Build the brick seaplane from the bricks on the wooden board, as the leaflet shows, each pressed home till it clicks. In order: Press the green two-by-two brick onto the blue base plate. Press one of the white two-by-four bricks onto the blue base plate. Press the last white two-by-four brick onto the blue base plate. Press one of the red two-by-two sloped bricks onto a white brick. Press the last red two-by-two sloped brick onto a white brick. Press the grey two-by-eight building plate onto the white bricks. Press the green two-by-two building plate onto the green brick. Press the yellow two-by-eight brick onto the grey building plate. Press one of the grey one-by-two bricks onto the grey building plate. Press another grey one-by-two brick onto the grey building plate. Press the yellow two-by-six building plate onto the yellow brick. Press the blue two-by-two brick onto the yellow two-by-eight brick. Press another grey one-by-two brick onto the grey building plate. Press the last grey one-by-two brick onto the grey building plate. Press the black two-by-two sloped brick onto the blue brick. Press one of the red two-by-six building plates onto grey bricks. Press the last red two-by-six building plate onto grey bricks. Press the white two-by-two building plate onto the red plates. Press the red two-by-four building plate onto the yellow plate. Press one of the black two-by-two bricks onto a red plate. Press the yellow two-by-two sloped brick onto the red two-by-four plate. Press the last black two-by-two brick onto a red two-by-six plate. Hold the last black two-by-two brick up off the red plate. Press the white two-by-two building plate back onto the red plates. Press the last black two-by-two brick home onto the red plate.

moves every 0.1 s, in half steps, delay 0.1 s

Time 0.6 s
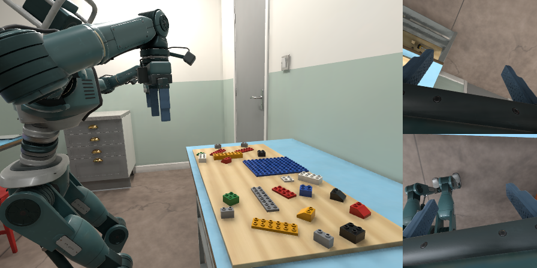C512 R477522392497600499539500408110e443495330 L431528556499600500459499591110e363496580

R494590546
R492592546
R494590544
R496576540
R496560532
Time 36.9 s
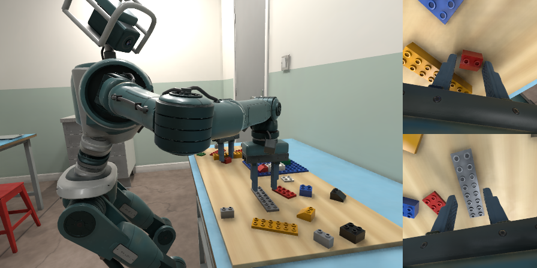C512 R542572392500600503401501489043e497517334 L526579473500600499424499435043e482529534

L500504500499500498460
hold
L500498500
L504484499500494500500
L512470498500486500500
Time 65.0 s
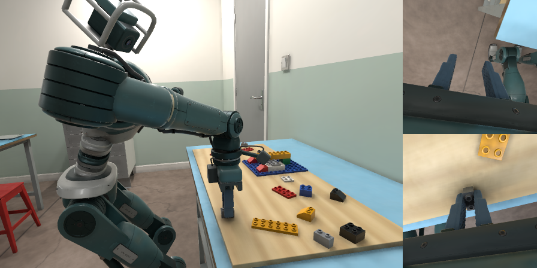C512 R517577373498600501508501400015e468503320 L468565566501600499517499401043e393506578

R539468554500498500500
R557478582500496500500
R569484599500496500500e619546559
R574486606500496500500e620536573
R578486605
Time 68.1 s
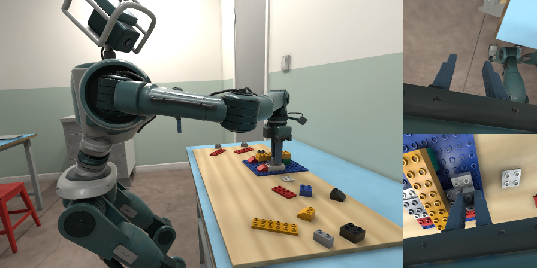C512 R567570441497600500516500401015e525519380 L467565566501600499517499401043e393506578

hold
hold
R501508497 L528498497500494500500
R501502497500500500514 L558496491500488500500
R501500497500500500512 L583498484500484500500
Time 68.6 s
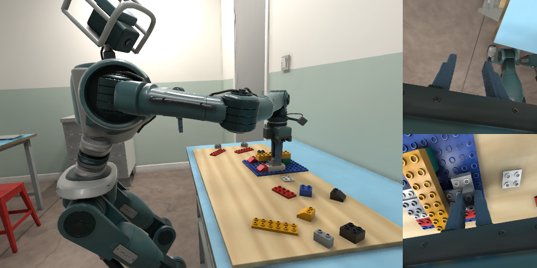C512 R567570441497600500517501401016e525519379 L472564566501600499520499402043e395507579

R500498500 L599500479500480500500
L612504475500476500500
L616508475500474500500
L620508474500474500500e623526477
R499496498 L620508474502476499500
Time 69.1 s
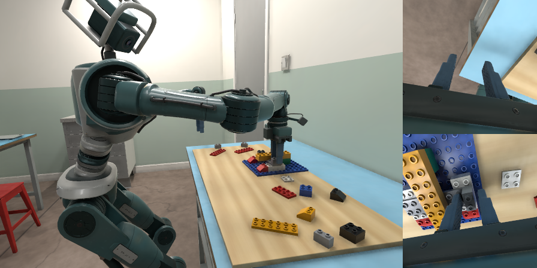C512 R567570441497600500516501401027e525519379 L500565560501600499540499409043e425519580

R496474495500502500500 L622510473502476499500
R493454485500504500516 L620514474501476497500
R474460454500512500500 L621516476501474497500
R454478421500522500500 L619516477501474497500
R441492400500526500500 L608512476501478497500
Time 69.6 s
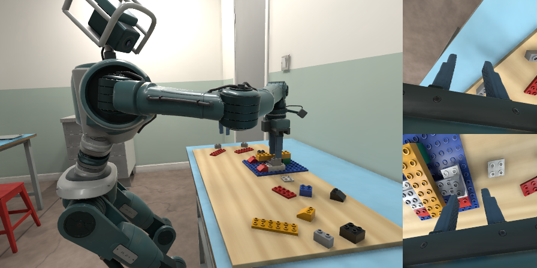C512 R563563434498600500510501400041e523516373 L533569553500600499561499421043e457522566

R434500392501528502500 L596510478501480497500
R432508392501528502500 L573512486501484497500
R432516392499528503500 L551512493501490497500
R429520397499528503500 L525508500
R428520400501528502500
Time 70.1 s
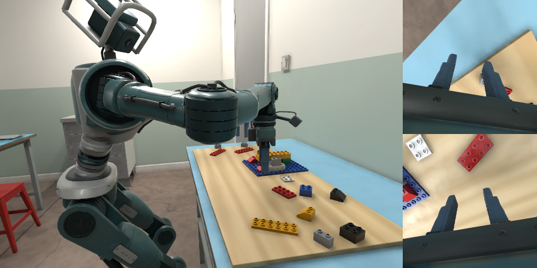C512 R545564404498600501483501401043e507515344 L553572548501600499572499431043e478519546

R436524405500526500500
R446526417498524501500
R460524438499518503500
R473520458501512502500
R485512480
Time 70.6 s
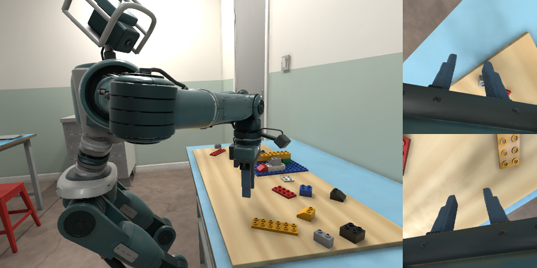C512 R530570382498600502463501407043e484510326 L554572548502600500572499431043e478519545

hold
R499500498
hold
hold
B499496501
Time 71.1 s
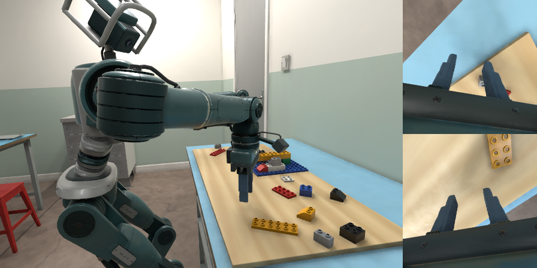C512 R529571381498600502462501408043e481509324 L554572548502600500572499431043e478519545

B498489504
B496481506
B495474507
B495470508
B496469509
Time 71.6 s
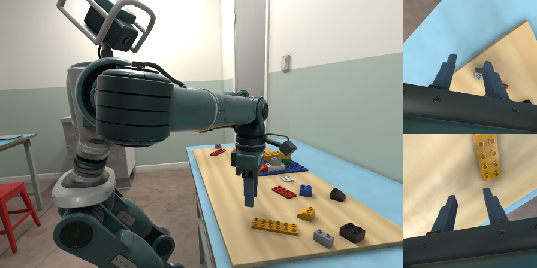C512 R531571373498600502463501407043e484509317 L553572542502600500573499432043e478519539

B496470510
B496474508
B496480506
B497487504
R501500502
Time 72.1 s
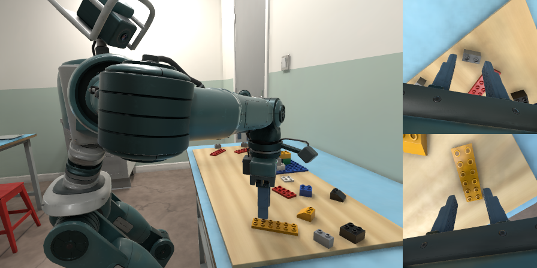C512 R536571362498600502466501406043e491509304 L552572531502600500575499434043e477519525

hold
hold
hold
hold
L504520499
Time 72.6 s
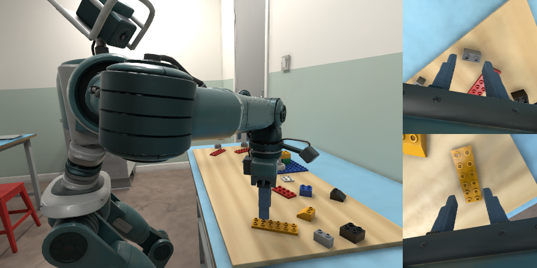C512 R536571362498600502466501406043e491509303 L552572531502600500575499434043e477519524

L505540496
L501538498500498500500
L500524500500498500460
L498512501500500500460
L500504500500500500462
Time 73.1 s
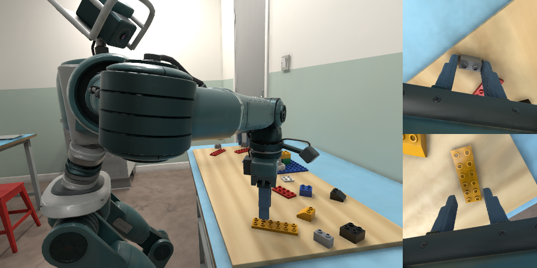C512 R536571362498600502466501406043e491509303 L553579531501600500576499435033e478522522

L500500500
L499496498
L501482489500496500500
L506466476500490500500
L509464443500476500500
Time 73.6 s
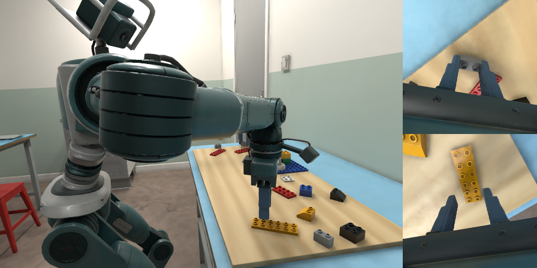C512 R536571362498600501466501406043e491509303 L553577529502600500577499437031e478522522

L512472411500464500500
L516480396500458500500
L517482391500454500500
L515484390498452501500
L513488392498452501500
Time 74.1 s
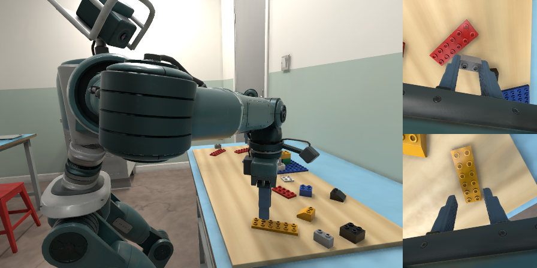C512 R536571362498600501466501406043e491509303 L556570503502600501595499469031e482520516

L513492392501452502500
L515496392501454502500
L513498407500460500500
L510500426499468498500
L506504455500480500500
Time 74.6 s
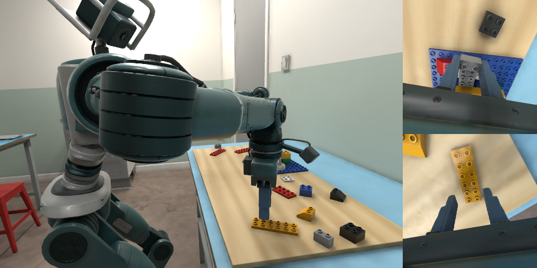C512 R536571362498600502466501406043e491509303 L560568475501600501599499510031e489519499

L503506474500488500500
L503504489
hold
hold
hold
R500512500
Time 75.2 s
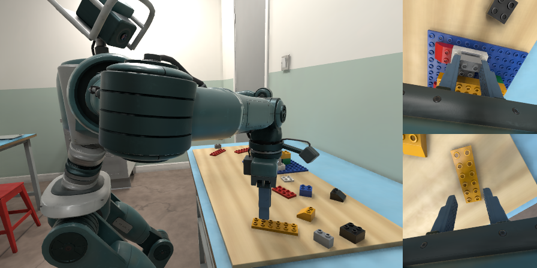C512 R536571362498600502466501406043e491509303 L560569470501600501598499518031e490519493

R501524498
R503530497
R505532496 L500502500
R503526497 L498506501
R500516500500500500460 L498510499500498500500
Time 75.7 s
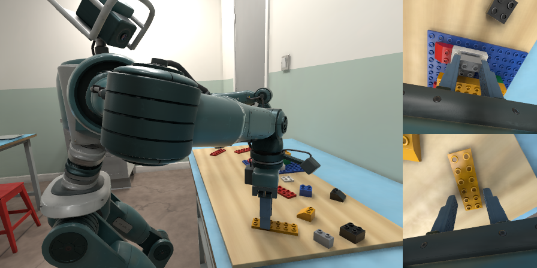C512 R537578362498600501466501406043e492510304 L560569470501600501598499518031e490519493

R498506501500500500460 L499508496
R500502500500500500460 L500502494
L497502497
L496502501
L501504504
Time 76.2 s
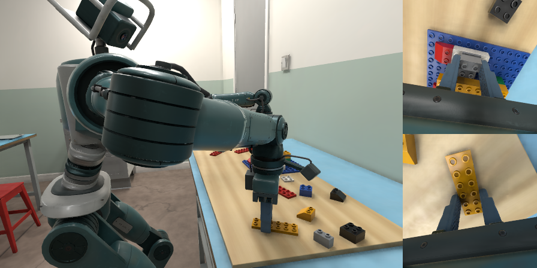C512 R537580362498600501466501406031e492510304 L560570469501600501598499519031e490520494

L505504503
hold
R501498502 L501506502
R500480500 L498512501
R500464500 L500518500
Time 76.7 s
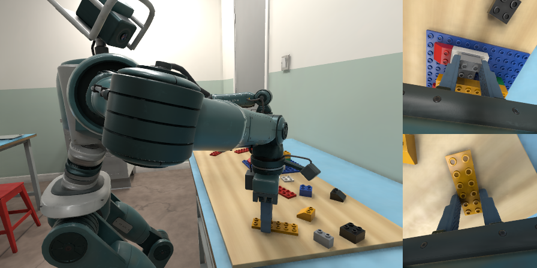C512 R537580362498600501466501406031e492510304 L560571470501600501598499519031e490520493

R500474500 L500516500
hold
hold
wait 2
R502502501
R504502501
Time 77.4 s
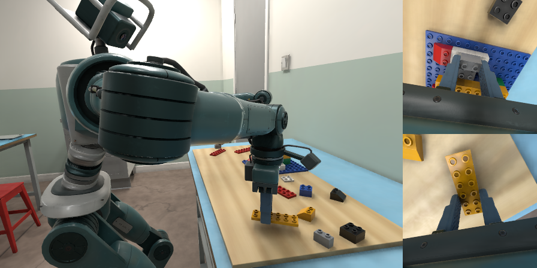C512 R537575362498600501466501406031e492509304 L560571470501600501598499519031e490520493

hold
hold
hold
R508490523500496500500 L500506500
R517478545500492500500 L498500501501500502515
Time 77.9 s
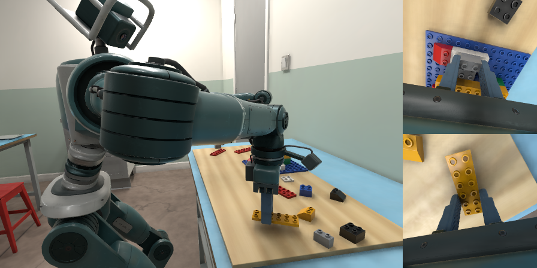C512 R537574362498600501466501406031e492510304 L560571470501600501598499519031e490520493

R525476568500490500500 L498498501500500500512
R532476584500488500500 L500498500500500500500
R541480594500486500500
R547482599499484498500
R546484605499482498500e578514590
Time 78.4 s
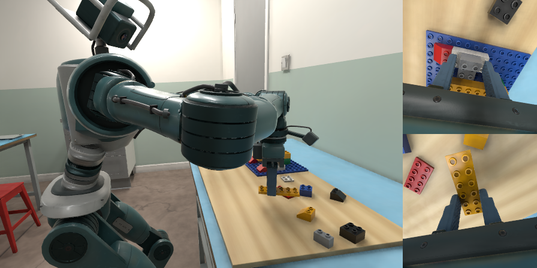C512 R546568384497600501478501403031e509516316 L560571470500600501598499519043e490520493

R545486606502484499500e568506593 L499496502
R542486604502484499500 L494478508
R540488603499484498500 L485460519
R538486604499484498500 L465464552500496500500
R538486606502484499500 L444482582500494500500e461524605
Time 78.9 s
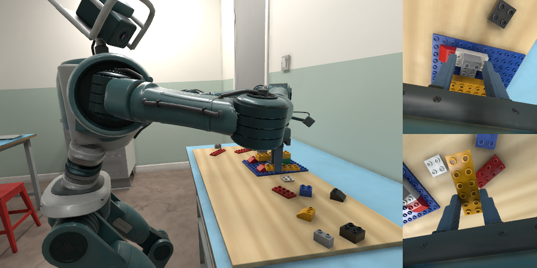C512 R558564413497600500493500400031e527519343 L558565473501600501598499519043e489519497

R545488606502482499500 L431498601498494501500e445536613
R548492603501482498500 L426506604498494501500
R548496603501484498500 L423510603501494502500
R546498603501484498500 L423514601501494502500
R537504587499486498500 L427516602499494502500
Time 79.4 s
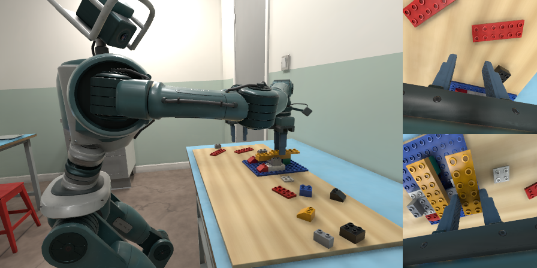C512 R570562442497600500509501400031e533516374 L539565500501600501597498525043e474526526

R530508570501490498500 L429518608499494502500
R520512542501494498500 L436520595501494502500
R512512521 L442522581501494502500
R507510509 L455522563
R502504501500498500500 L470522542500498500500
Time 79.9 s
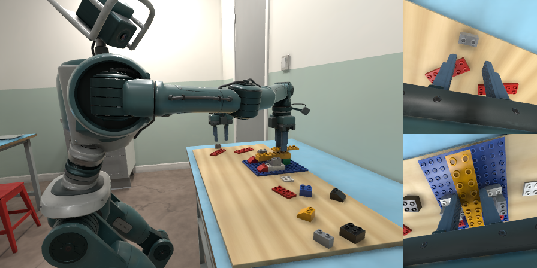C512 R576564456498600500516501401031e529514396 L521571526500600501595499530043e452529544

L487514520
L496504507
hold
hold
R499508504500502500500
R500516506
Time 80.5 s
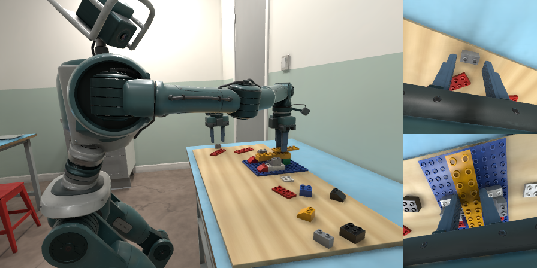C512 R576564456498600500517501401031e529514397 L518573530501600501595499531043e446529547

R498512509
R498504507
R501502504
R504502499
R499502498
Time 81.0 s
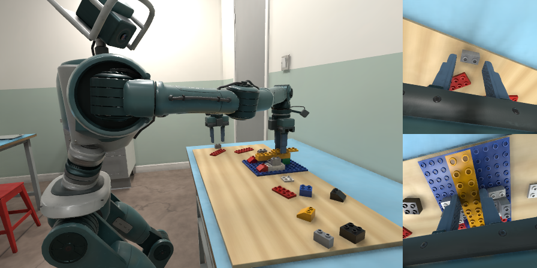C512 R576566457498600500516500401031e529514399 L518573529501600501595499531043e447529547

R496502499
hold
R501506502
R504522499
R504536499
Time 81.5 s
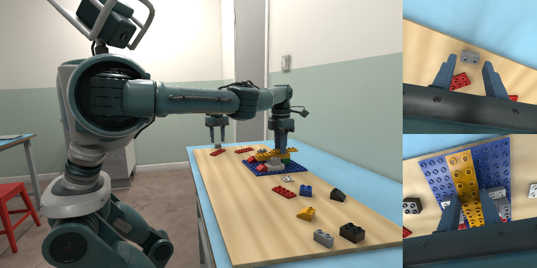C512 R576566457498600500516500401031e529515399 L518573529501600501595499531043e447529547

R504538499
hold
hold
R504514499
R502500499500500500515
R502496499500500500511
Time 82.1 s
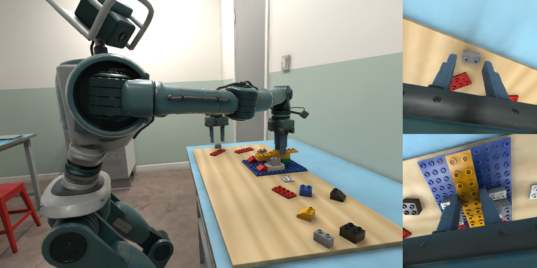C512 R576567457498600500516501401031e528515399 L518573529501600501595499531043e447529547

hold
hold
R499496498
R502480493500502500500
R505466480500508500500
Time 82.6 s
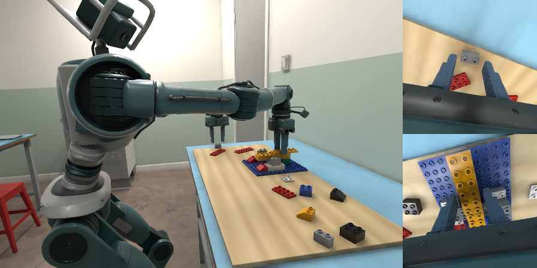C512 R576566457498600500516501401042e529515398 L518573530501600501595499531043e447529547

R504472441500518500500
R502490398501530502500
R498508376501536502500
R494518375501538502500
R491524372501538502500
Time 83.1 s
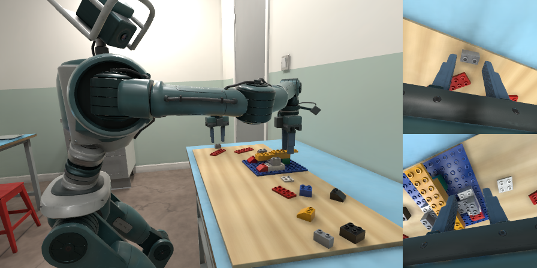C512 R577562437498600501496501400042e533515376 L518573529501600501595499531043e447529547

R491526372501538502500
R493526379499534502500
R496526397498530501500
R497526424500524500500
R500524448501516502500
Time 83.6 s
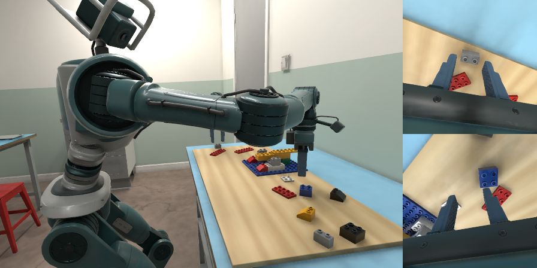C512 R574568404498600502463501407042e528519346 L518573529501600501595499531043e447529547

R501514473
hold
hold
hold
hold
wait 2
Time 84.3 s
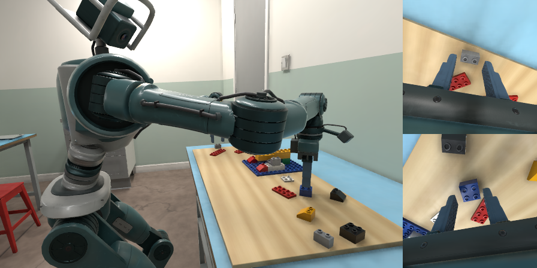C512 R574572397498600502457501410042e526520341 L518573530501600501595499531043e447529547

hold
R498518501
R499534502
R501534502
R502524499500500500460
R499512498500500500460
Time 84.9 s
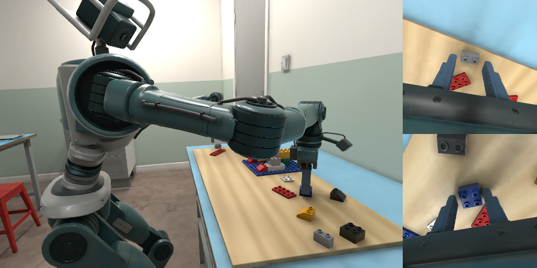C512 R574578398498600502457501410042e525522341 L518573530501600501595499531043e447529547

R500504500500500500462
hold
R501496502
R498480507500498500500
R495460520499494498500
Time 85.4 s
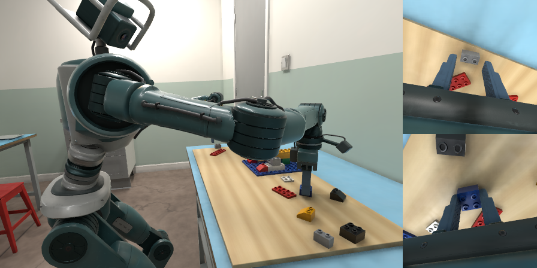C512 R574578398497600502457501410031e525522341 L518573529501600501595499531043e447529547

R491450548499484498500
R486452577500476500500
R482458597501470502500
R476464607500468500500
R475470611500466500500
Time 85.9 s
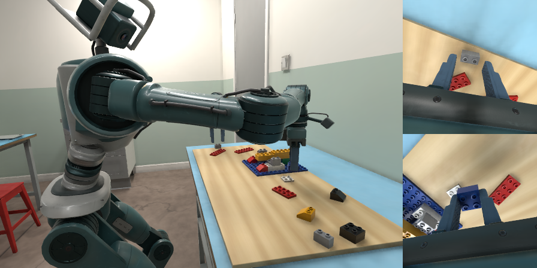C512 R571565417497600502476501403031e530519352 L518573530500600501595499531043e447529547

R476474615500466500500
R478480614500466500500
R481488607499468498500
R483498588501472498500
R486508566502478499500
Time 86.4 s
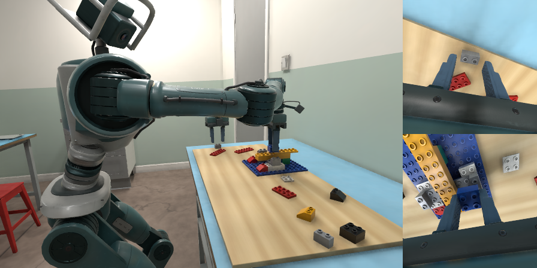C512 R565560447497600500508500400031e533515378 L518573530501600501595499531043e447529547

R492516540500486500500
R497518519500494500500
R500512506
hold
hold
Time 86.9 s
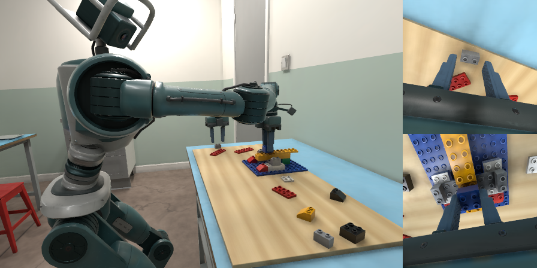C512 R563563455497600500516501401031e532516387 L518573529501600501595499531043e447529547

L499518498
L501534498
R502506501 L502534499
R505510503500498500500 L501522502500498500460
R507508504 L498512501500498500460
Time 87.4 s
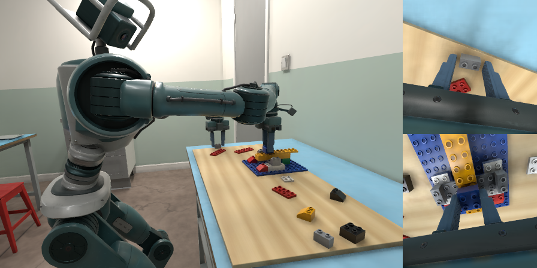C512 R564564455497600500516501401031e532516387 L518579529500600501595499531043e446531546

R507502502 L500502500500500500460
R502502499
R497500497
R498500501 L500500500
R499500504
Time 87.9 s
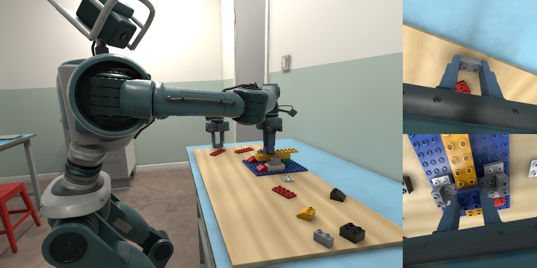C512 R564565455498600500517501401031e532516388 L518580529500600501595499531031e446532546

hold
R502504499 L500498500
R502514499 L500480500
R502522499 L501464502
R502522499 L502474501
